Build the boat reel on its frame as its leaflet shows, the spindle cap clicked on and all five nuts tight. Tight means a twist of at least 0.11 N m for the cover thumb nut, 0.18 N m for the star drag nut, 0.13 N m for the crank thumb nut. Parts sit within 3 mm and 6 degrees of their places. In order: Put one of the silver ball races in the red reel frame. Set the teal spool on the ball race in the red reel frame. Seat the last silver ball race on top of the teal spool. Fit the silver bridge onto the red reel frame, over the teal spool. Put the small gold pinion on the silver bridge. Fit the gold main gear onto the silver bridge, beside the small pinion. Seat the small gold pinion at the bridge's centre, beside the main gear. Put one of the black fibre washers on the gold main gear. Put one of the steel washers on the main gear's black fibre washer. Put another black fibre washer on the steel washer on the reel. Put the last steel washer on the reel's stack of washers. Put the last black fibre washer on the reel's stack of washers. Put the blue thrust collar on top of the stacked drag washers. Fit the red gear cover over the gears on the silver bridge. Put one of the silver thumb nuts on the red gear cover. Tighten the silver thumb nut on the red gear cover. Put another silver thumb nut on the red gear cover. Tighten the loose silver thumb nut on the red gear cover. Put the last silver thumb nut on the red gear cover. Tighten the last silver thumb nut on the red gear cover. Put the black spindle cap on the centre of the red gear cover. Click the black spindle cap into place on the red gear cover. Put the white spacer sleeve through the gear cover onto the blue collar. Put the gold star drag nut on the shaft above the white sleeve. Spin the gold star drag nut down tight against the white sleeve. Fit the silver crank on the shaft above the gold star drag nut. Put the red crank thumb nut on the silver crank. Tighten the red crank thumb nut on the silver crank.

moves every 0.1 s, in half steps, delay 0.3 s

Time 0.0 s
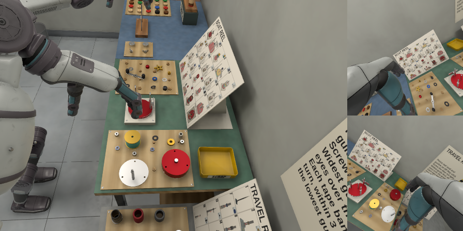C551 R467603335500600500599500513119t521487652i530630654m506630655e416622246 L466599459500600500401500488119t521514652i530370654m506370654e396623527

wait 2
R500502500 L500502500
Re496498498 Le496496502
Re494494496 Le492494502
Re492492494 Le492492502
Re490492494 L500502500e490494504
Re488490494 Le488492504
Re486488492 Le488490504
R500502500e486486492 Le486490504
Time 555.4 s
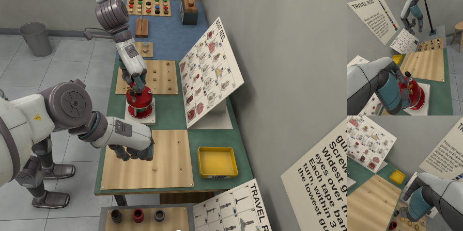C551 R484635321500600500600500506011t522536653i523580655m509555592e396536231 L475646397500600500430500572007t525463633i527427634m509444579e421546516

Lt500499500i499497501m500501505
Lt500497500m500500507
L498500500m500500507
L496500498500496500500i500499500m500500508
L496500500502468502500i500499500m500501506e498530500
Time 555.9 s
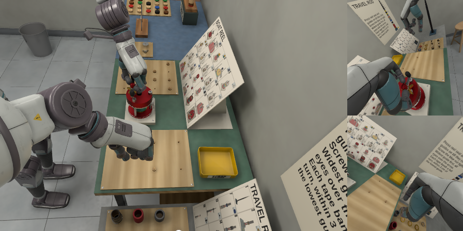C551 R484635321500600500600500506011t522536653i523580655m509555592e396536231 L475646397500600500430500572012t525466633i527422635m509445581e421546516

L496502502502436502500t500499500m500501505e498556496
L498502502500416500500m500500503e506566484
L498500502500408498500m500500502
L498500500502404498500e532556444
L496500498504404498500
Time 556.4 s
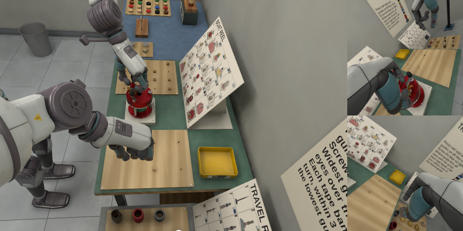C551 R484635321500600500600500506011t522536653i523580655m509555592e396536231 L474646397499600500412499547010t525464633i526420635m509446591e421552516

L498500496504404498500e543548416
L496502498504406500500i500501500
L496500498506432500500t499496500i500504500
L498500500506470500500i500505500
Lt500496500
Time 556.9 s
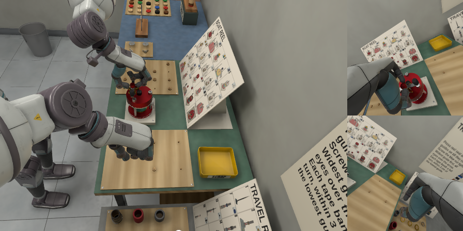C551 R484635321500600500600500506011t522536653i523580655m509555592e396536231 L474646397500600498407499463010t525464633i526420635m509446593e427567502

Lt500497500i500499500
Lt501497498i501505498m500500499
Lt501489494i502512494m500500496
Lt502483491i504519490
Li503516491m500500496
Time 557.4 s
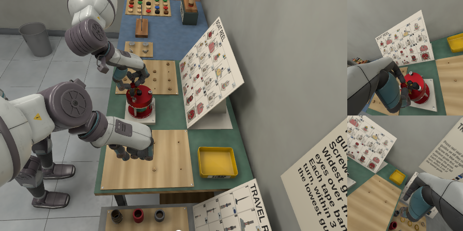C551 R484635321500600500600500506011t522536653i523580655m509555592e396536231 L474646397500600500417500444005t524460634i526423636m509446593e431572494

L500500500500526500500t502485493i503516492m500500496e494478522
L502500500498564500500t502487494i501513494m500500496
L502498500498588500500t502488495i501512495m500500496e467448578
L502498504498596500500t502490496i499508496m500500496
L504498504498596500500t502493497i500506497m500500496e461446576
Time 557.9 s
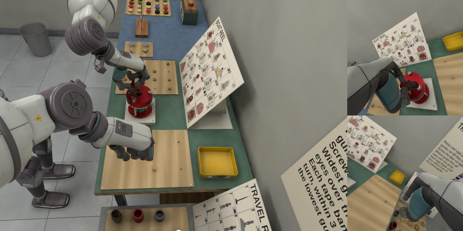C551 R484635321500600500600500506011t522536653i523580655m509555592e396536231 L474646397500600501410500456001t524458632i529428634m509446586e431570495

L504498504496596500500t501495498i501504498m500500496
L504500502496592502500t500496498i500502499m500499497e472442550
L504500502496588502500t499497499i500501500m500499498
L506498500496568502500t500498500e498436510
L508498502494536500500t500499500i500501500m500501501
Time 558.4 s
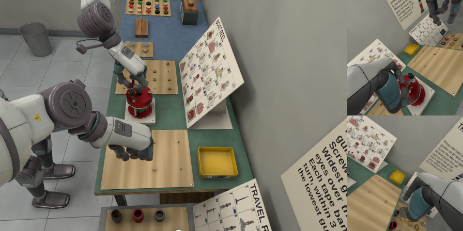C551 R484635321500600500600500506011t522536653i523580655m509555592e396536231 L474646397500600502408499540002t525459633i527428634m509445580e423557512

Lt500500499
L504500502498500502500t499500499i500499499
hold
Lt499500500i500498500
Lt499504500i500496500
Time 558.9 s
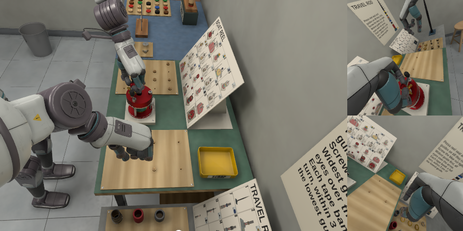C551 R484635321500600500600500506011t522536653i523580655m509555592e396536231 L474646397501600500431500572004t526461633i527427635m509446580e421546516

Li500495500
L502500500t499503499i500497499
Li500499500
L500500500500486500500t499499500i499499500m500500506
L498502502500454500500i499498501m500500507e496544502
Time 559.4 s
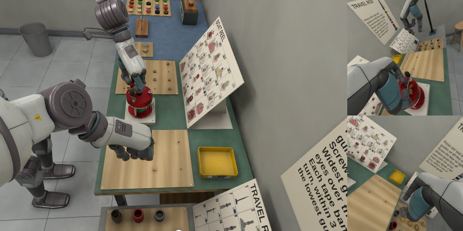C551 R484635321500600500600500506011t522536653i523580655m509555592e396536231 L475646397500600500430500572010t525465633i527422635m509446580e421546516

L496502502500426500500m500500508
L498500502500412500500m500500506e510566476
L498498500502406498500m500500505
L496498498504406498500e535550436
L496502498504404498500m500500502
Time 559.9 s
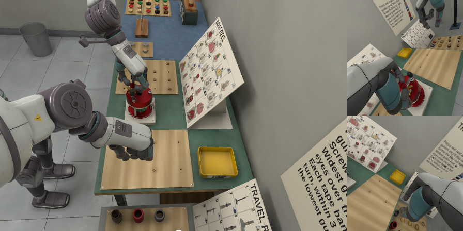C551 R484635321500600500600500506011t522536653i523580655m509555592e396537231 L474646397499600499409499541010t524464633i526420635m509446588e421554516

L498500498504404498500e541548416
L496502498504414500500t500498500i500502500
L498500498504448500500t500495500i501505500
L498502500504480500500
Li501504500
